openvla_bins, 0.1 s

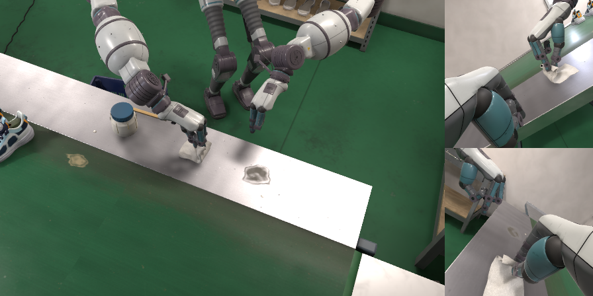R -74 -14 1434, 23 70 68, 85 20 -49, 0, tips 21 47 154, 25 66 156, 9 55 79. L 106 -66 1483, -19 82 54, 36 -45 81, 0, tips 30 -55 100, 26 -61 154, 8 -54 93. Camera 1997, 4 -60 -80

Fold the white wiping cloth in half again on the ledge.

128 129 129 128 129 127 0 128 128 128 128 128 128 128 128 128 128 128 128 128 128 128 0 128 128 128 128 128 128 128 128 128
